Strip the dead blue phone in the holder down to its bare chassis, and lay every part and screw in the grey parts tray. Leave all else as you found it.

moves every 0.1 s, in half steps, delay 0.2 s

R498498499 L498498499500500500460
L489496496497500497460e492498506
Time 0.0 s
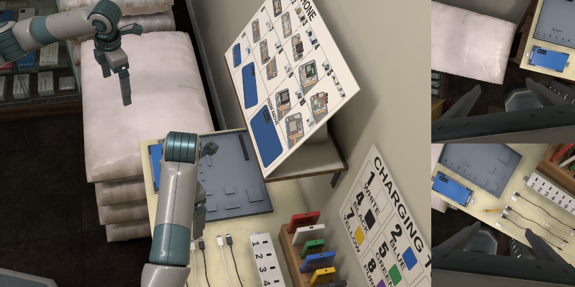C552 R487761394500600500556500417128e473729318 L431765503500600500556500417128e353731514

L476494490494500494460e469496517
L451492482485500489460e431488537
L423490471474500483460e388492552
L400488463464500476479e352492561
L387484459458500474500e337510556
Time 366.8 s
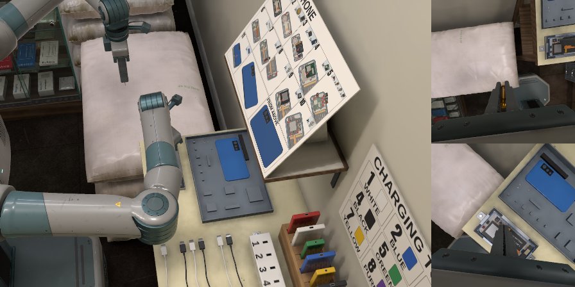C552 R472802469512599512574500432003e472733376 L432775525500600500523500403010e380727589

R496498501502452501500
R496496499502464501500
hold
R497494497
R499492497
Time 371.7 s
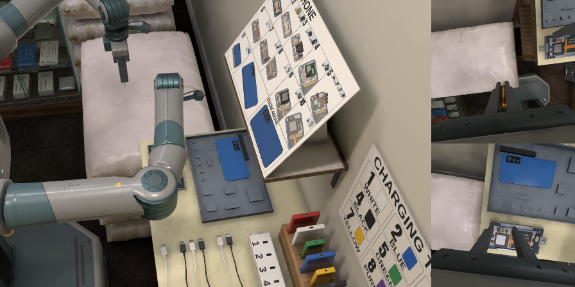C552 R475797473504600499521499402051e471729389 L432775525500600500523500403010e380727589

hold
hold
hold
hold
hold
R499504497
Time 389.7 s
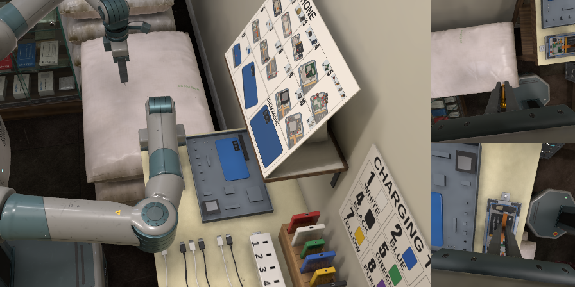C552 R469803458500600500402500479011e472736373 L432775525500600500523500403010e380727589

R498480499
R496482499
hold
hold
hold
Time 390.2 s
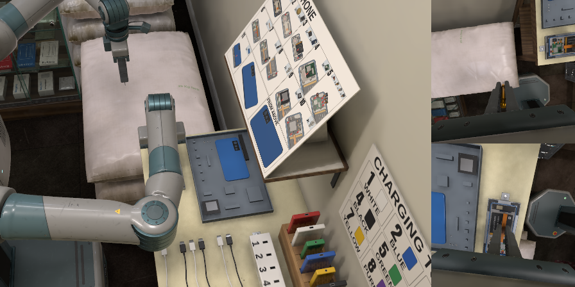C552 R469800458500600500402500479011e472734373 L432775525500600500523500403010e380727589

hold
R522494505
R548490514
R584490527
R612492536
R629494544
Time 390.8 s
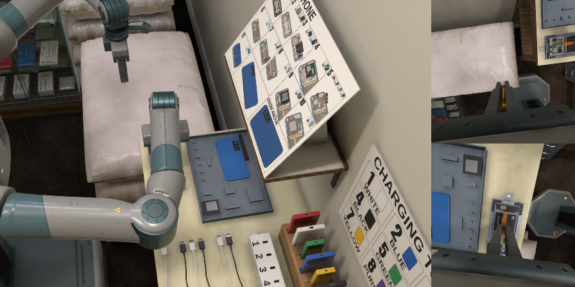C552 R473799459500600500402499478011e472734374 L432775525500600500523500403010e380727589

R634498548
R619510543
R596524533
R561532520
R531532508
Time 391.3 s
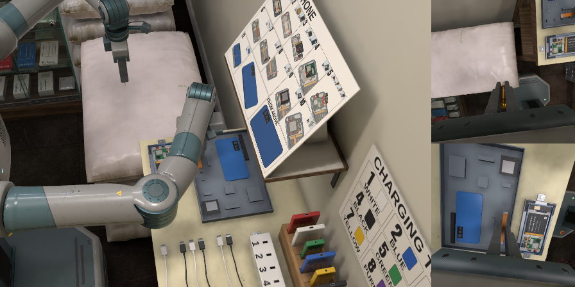C552 R497799468498600500402498479011e471732385 L432775525500600500523500403010e380727589

R512524502
R504514499
hold
R498502499500500500514
R496500499500500500507
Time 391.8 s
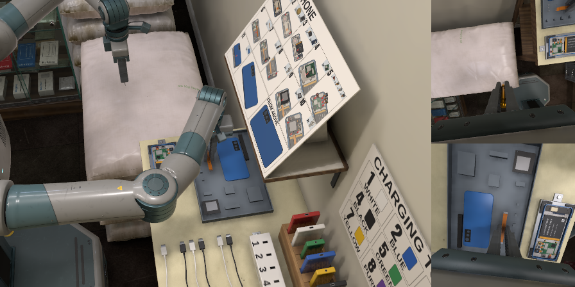C552 R503804470500600500402500479011e471735390 L432775525500600500523500403010e380727589

R497500497
hold
hold
R499498497
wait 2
R494482494
R487468487498500499527
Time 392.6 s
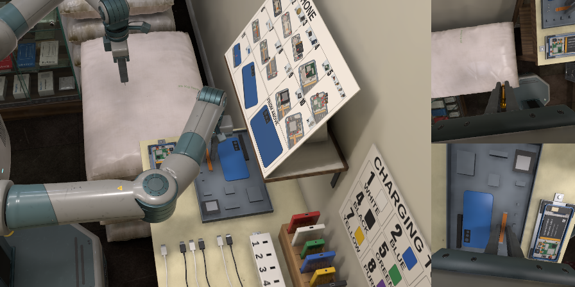C552 R503805470500600500402500479018e471735391 L432775525500600500523500403010e380727589

R468456471494500498500
R445458455490502497500
R422468437489500496500
R409480424488500498500
R398490419486500498500
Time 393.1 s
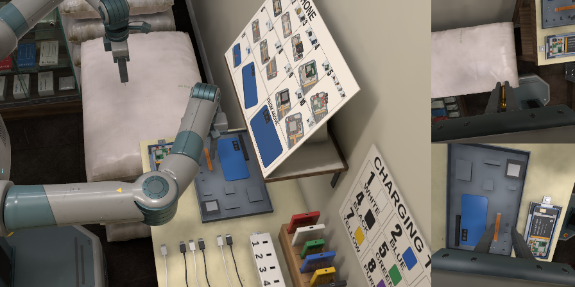C552 R498799466501600497402500479045e471732387 L432775525500600500523500403010e380727589

R397494416485500499500
R401502422485500499500
R415508432487500500500
R438514452
R463518471494500500500
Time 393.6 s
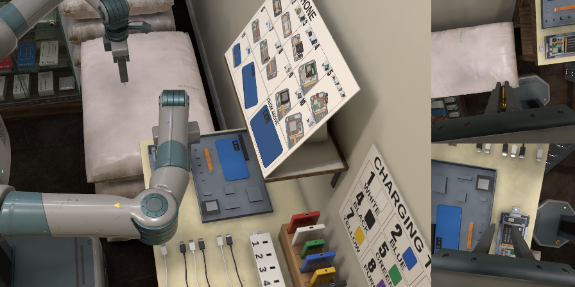C552 R479797451503599489402501478045e472730374 L432775525500600500523500403010e380727589

R482514486
hold
hold
hold
hold
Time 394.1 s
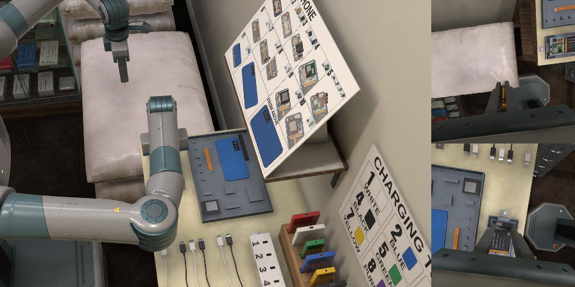C552 R473800446504599485402500478045e472731371 L432775525500600500523500403010e380727589

R501504498
R501508498
R503512499
R502510501
R503508499
R501504498
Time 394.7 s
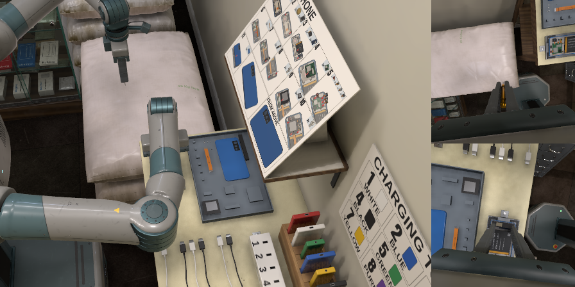C552 R473802446503599485402500478045e472732371 L432775525500600500523500403010e380727589

hold
R499502497500502500505
hold
hold
R499502497500500500500
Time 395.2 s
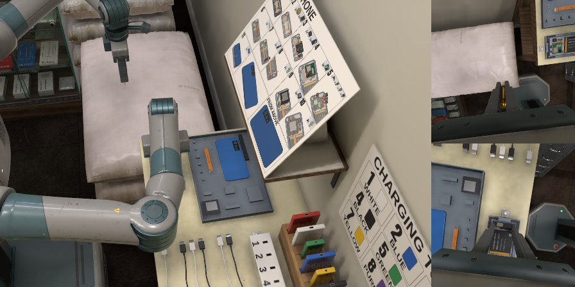C552 R473802446503599485402500479049e472733372 L432775525500600500523500403010e380727589

hold
R501502498508500502500
R501502498516500503500
R501502498523500506500
R501504498526500504500
R501502498520500504500
R501502498512500502500
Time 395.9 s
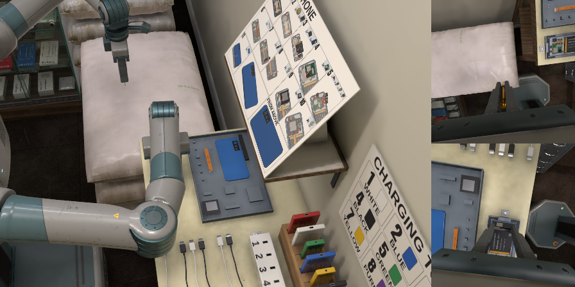C552 R473803446502600491402500479049e472734367 L432775525500600500523500403010e380727589

hold
hold
hold
R501500498500500500495
hold
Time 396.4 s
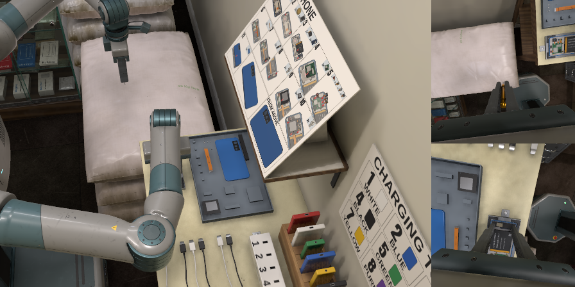C552 R473803447500600500402500479049e471736362 L432775525500600500523500403010e380727589

hold
hold
R501500498501500498495
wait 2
R503498499
hold
R503496499
R502496501
R501492503
R497490501
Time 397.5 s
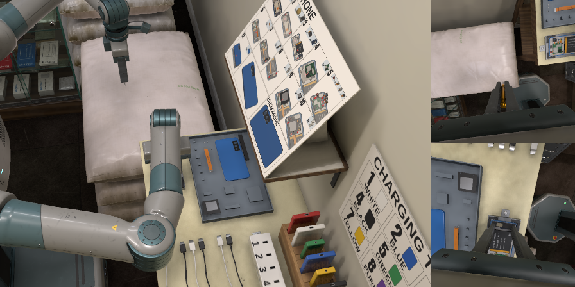C552 R473803447500600500402500479047e471736362 L432775525500600500523500403010e380727589

R497484503
R497480501
R498482499502500501500
R498484499
hold
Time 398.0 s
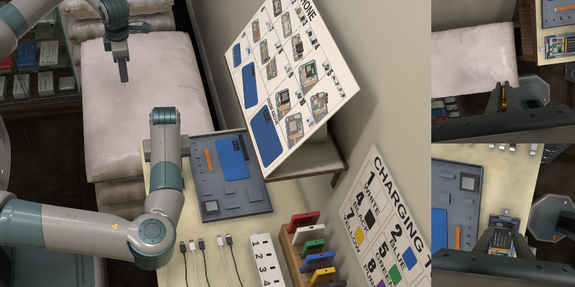C552 R473801447501600500402500479047e471735362 L432775525500600500523500403010e380727589

hold
hold
hold
R509496497500488500500
R523494495501474498500
R547494490499454497500
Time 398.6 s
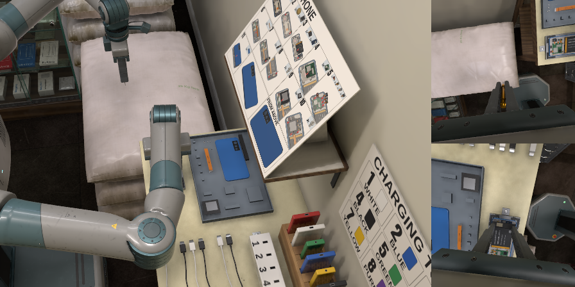C552 R473799447500600500402500479047e472734362 L432775525500600500523500403010e380727589

R569494487499438496500
R583494483499428496500
R590496483500422494500
R587496484500420494500
R587496484500420494500
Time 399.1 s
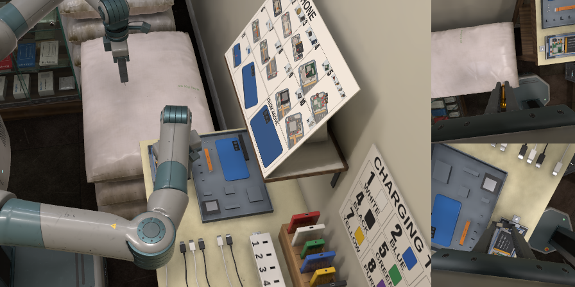C552 R483798446501600500413501451047e472733361 L432775525500600500523500403010e380727589

R585496485498420493500
R585498485498420493500
R584498487498418493500
R582498487498418493500
R578502487496418492500
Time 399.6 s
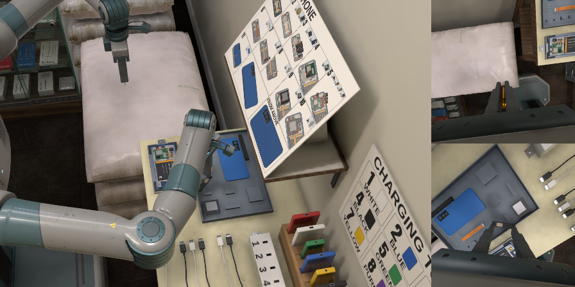C552 R500798443504600501451503413047e472731361 L432775525500600500523500403010e380727589

R569508489496420492500
R551518493496430492500
R533524496496442494500
R518526497497460495500
R509522499
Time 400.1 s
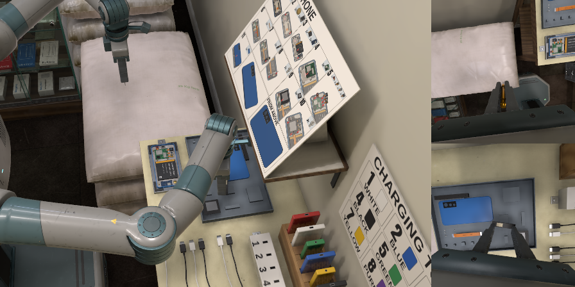C552 R515799441507600502503502400047e472731364 L432775525500600500523500403010e380727589

R503518499
R501512498500496500500
hold
R499502497500498500515
R498498499500500500507
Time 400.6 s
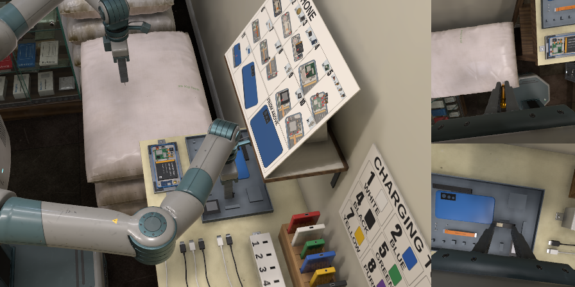C552 R517804441509600502521500402047e472733364 L432775525500600500523500403010e380727589

hold
R499498497
hold
hold
hold
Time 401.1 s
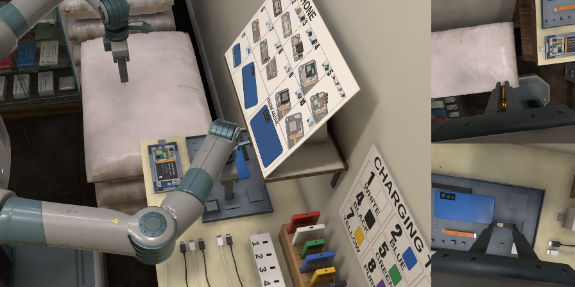C552 R517804441508600502521500402054e472733365 L432775525500600500523500403010e380727589

R492482504501500496500
R481466513502500492462
R462454534504500480500
R440454556507500471500
R417464574507500465500
R403474584509500461500
R394486587509500461500
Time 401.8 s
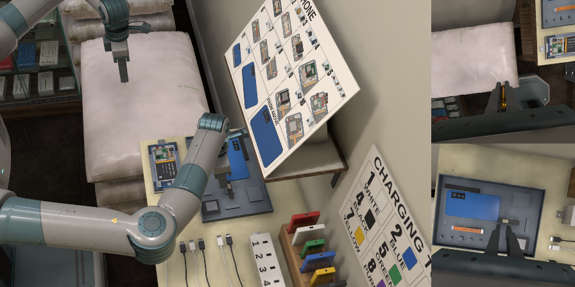C552 R513799446517599503521500402016e472730363 L432775525500600500523500403010e380727589

R391492591510498461500
R390494593510498461500
R390496593510498461500
R394500586510500463500
R404504574509500465500
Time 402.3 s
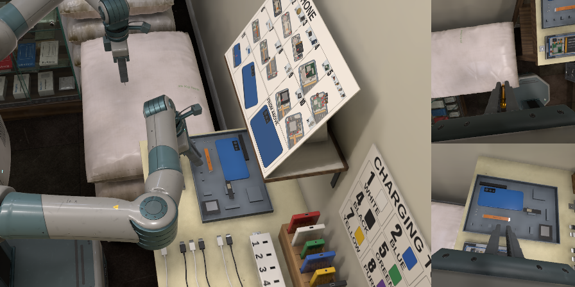C552 R494796463542590509521499402016e472729373 L432775525500600500523500403010e380727589

R431510551507500473500
R458514531507500479500
R481512513
hold
hold
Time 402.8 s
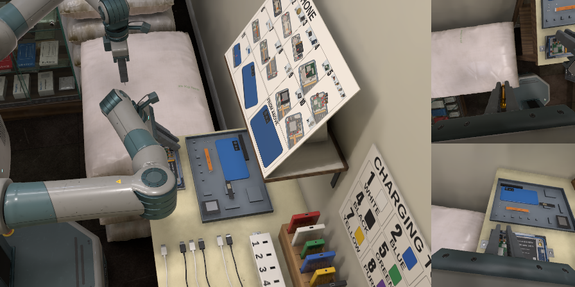C552 R477797477561578513521500402016e471732392 L432775525500600500523500403010e380727588

hold
hold
R499506497
R499510496
R499514496
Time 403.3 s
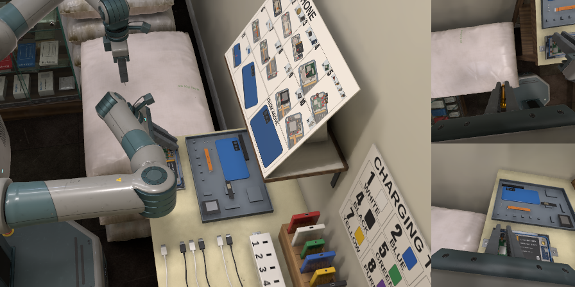C552 R476798478563577514521500402016e470733393 L432775525500600500523500403010e380727588

R499512496
R499510497
R499506497
hold
R499502497
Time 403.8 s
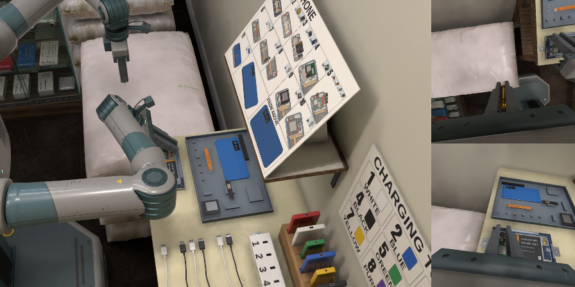C552 R477801477563577514521500402016e470735393 L432775525500600500523500403010e380727588

R499502497500500500494
hold
hold
R498500499500500500497
hold
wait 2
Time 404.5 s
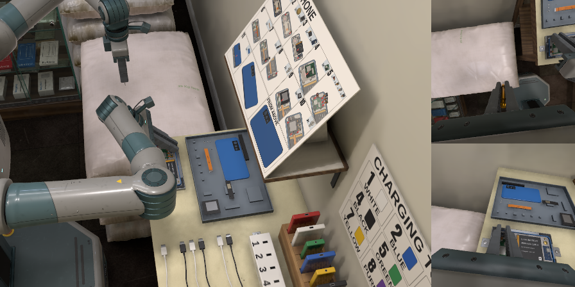C552 R477801477563576514521500402013e470735393 L432775525500600500523500403010e380727589

R497500501
R499498504
R497496501
R498492499
R498486499
R499480497
R499478497
R501480498
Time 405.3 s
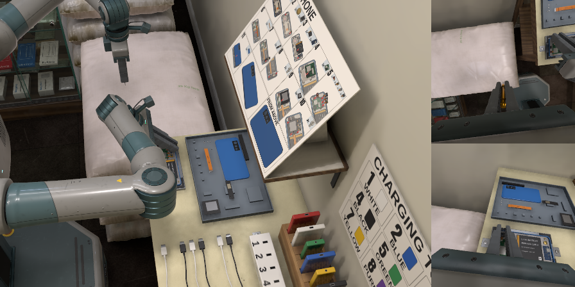C552 R477801478563576513521500402013e470735393 L432775525500600500523500403010e380727588

R501486498
hold
hold
hold
R516492484
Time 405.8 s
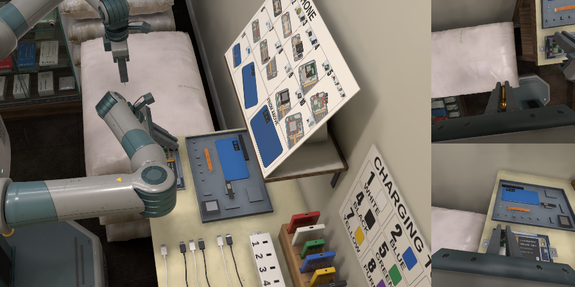C552 R477798478563576514521500402013e470733393 L432775525500600500523500403010e380727589

R538490468
R569490443
R594492423
R609496411
R615498405
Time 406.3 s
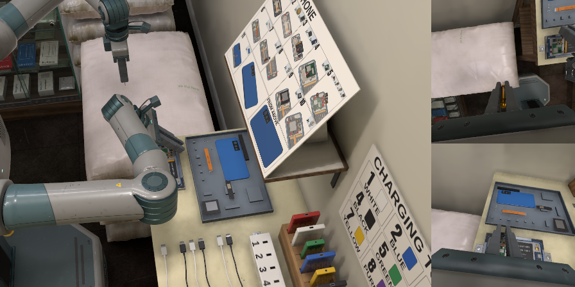C552 R483797473563576514521500402013e471731387 L432775525500600500523500403010e380727589

R618500404
R619500404
R621498405
R623496405500500500500
R622496403
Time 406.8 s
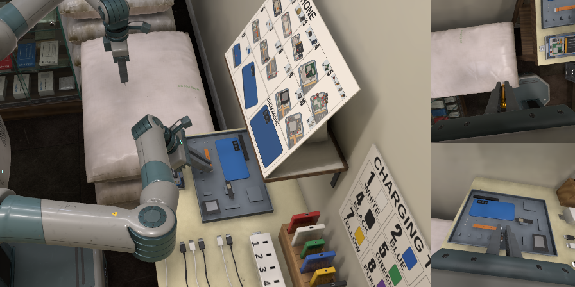C552 R506797455563577514521500402013e472729364 L432775525500600500523500403010e380727589

R619500404
R604516418
R583532439
R550538462
R525532481
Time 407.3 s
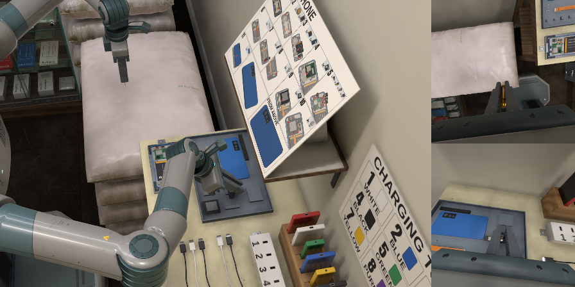C552 R529798437562577514521500402013e469728347 L432775525500600500523500403010e380727589

R507520492
hold
R498504499
R498500499500500500506
hold
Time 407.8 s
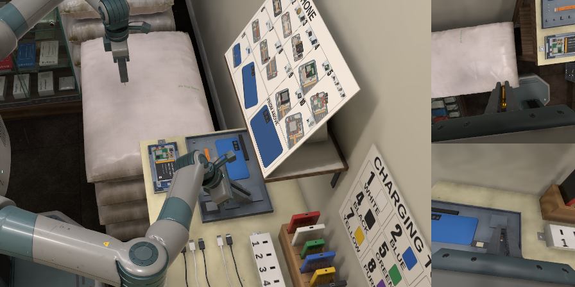C552 R534803434563577514521500402013e469731345 L432775525500600500523500403010e380727589

hold
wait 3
R492482504
R482466511500500500495
R455454529499500502500
R425454549499500504500
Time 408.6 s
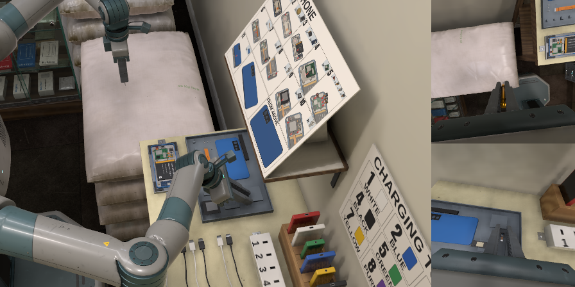C552 R534803434563577513521500402019e469731345 L432775525500600500523500403010e380727589

R400466568498500506500
R386480579498500508500
R379494583498500508500
R376498584498500508500
R374498583499500508500
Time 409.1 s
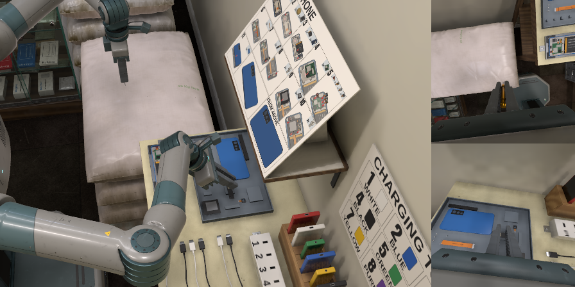C552 R520796444561578513521500402014e470727352 L432775525500600500523500403010e380727589

R374498583499500508500
R377498580
R378500578498500506500
R383502576498500506500
R391506570498500506500
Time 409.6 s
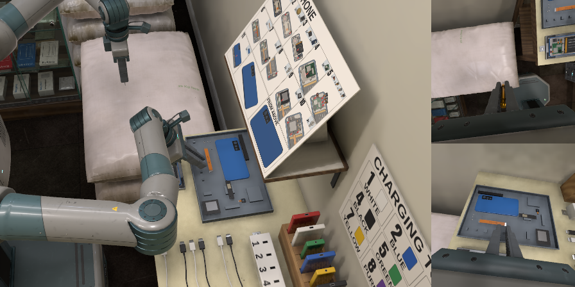C552 R496796461557581513521500402014e472727370 L432775525500600500523500403010e380727589

R420512552498500506500
R448518529
R475514513
hold
hold
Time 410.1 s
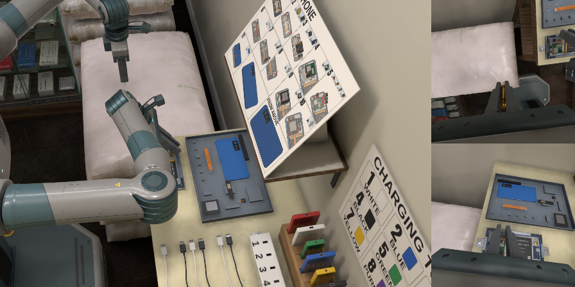C552 R478798474554583511521500402014e471729387 L432775525500600500523500403010e380727588

R498500499
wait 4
R499498496
hold
hold
hold
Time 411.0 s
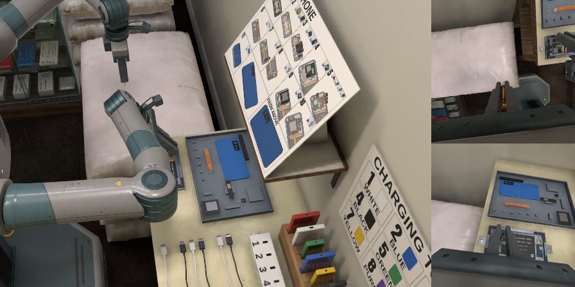C552 R477799474554584511521500402014e471730388 L432775525500600500523500403010e380727589

R499504497
R501508498
R501512496
R499510496
R499508496
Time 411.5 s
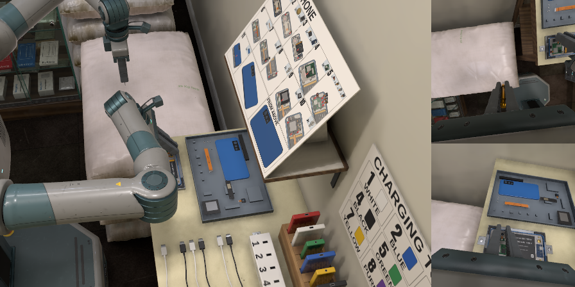C552 R477800474554584511521500402014e471731388 L432775525500600500523500403010e380727588

R499506497
hold
hold
hold
R499500497502500501495
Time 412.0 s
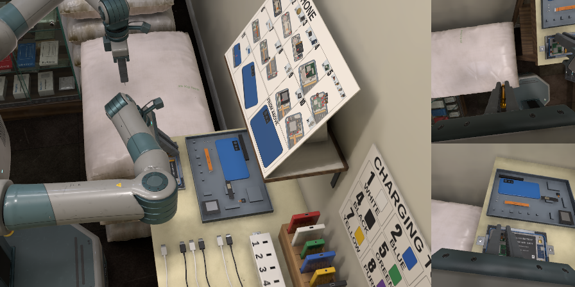C552 R477802474554584511521500402014e471732388 L432775525500600500523500403010e380727588

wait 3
R499500497500500500497
hold
R498498499
R497496501
hold
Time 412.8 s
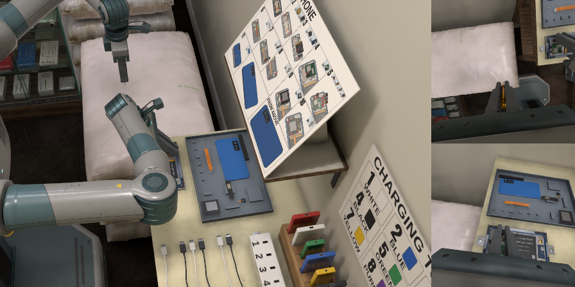C552 R477802474554584512521500402009e471732388 L432775525500600500523500403010e380727589

R498492499
R498488499
R498480499
R499478497
R501480498
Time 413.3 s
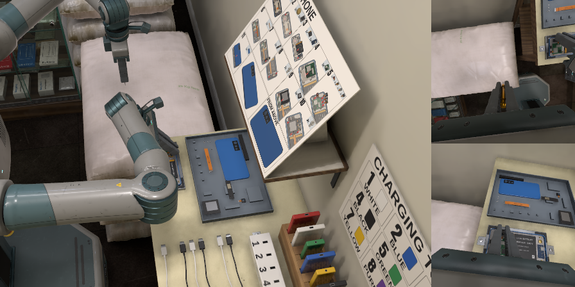C552 R477801474554584512521500402009e471731388 L432775525500600500523500403010e380727588

R501484498
hold
R499494497
hold
hold
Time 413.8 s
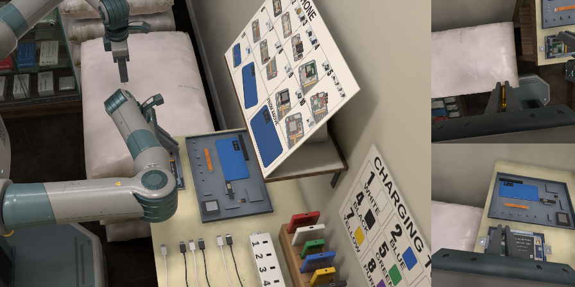C552 R477798474553584512521500402009e471729388 L432775525500600500523500403010e380727589

R517494487
R538492474
R567492455
R591494441
R608496432
R616498428
